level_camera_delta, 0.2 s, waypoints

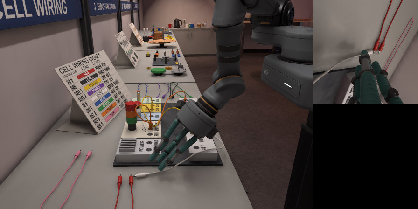R -2 421 606, -64 77 -7, -28 -32 -90, 28. Base. Camera 475, -1 37 93, 100 2 0

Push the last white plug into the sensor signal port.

R497502500500499501500 B500500500
